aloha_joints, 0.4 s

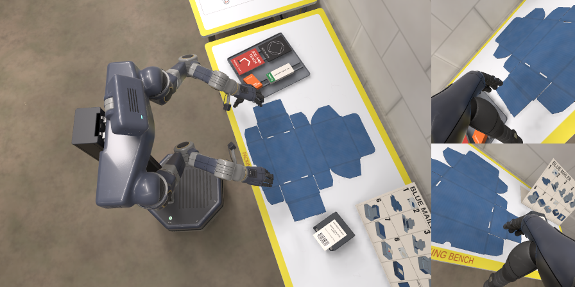R joints -65 50 60 119 -41 -97 -24, 453 -120 968, 0 0 -100, 100 0 0, 96, tips 15 -12 123, 21 106 124, 4 106 125, -13 107 122, -28 104 102. L joints 61 54 -70 124 39 -97 39, 442 219 961, 0 0 -100, -100 0 0, 96, tips 15 12 123, 21 -106 124, 4 -106 125, -13 -107 122, -28 -104 102. Torso joints 556. Base. Camera 420 -450 2353, -9 33 -94, 99 -3 -10
[1.068, 0.942, -1.217, 2.159, 0.687, -1.687, 0.676, 1.00, 0.015, 0.012, 0.123, 0.021, -0.106, 0.124, 0.004, -0.106, 0.125, -0.013, -0.107, 0.122, -0.028, -0.104, 0.102, -1.130, 0.865, 1.056, 2.085, -0.718, -1.699, -0.427, 1.00, 0.015, -0.012, 0.123, 0.021, 0.106, 0.124, 0.004, 0.106, 0.125, -0.013, 0.107, 0.122, -0.028, 0.104, 0.102, 0.556, 0.000, 0.000, 0.000]

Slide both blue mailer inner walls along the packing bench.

[1.052, 0.965, -1.194, 2.160, 0.709, -1.704, 0.688, 1.00, 0.015, 0.012, 0.123, 0.021, -0.106, 0.124, 0.004, -0.106, 0.125, -0.013, -0.107, 0.122, -0.028, -0.104, 0.102, -1.118, 0.887, 1.037, 2.086, -0.738, -1.715, -0.438, 1.00, 0.015, -0.012, 0.123, 0.021, 0.106, 0.124, 0.004, 0.106, 0.125, -0.013, 0.107, 0.122, -0.028, 0.104, 0.102, 0.541, 0.000, 0.000, 0.000]
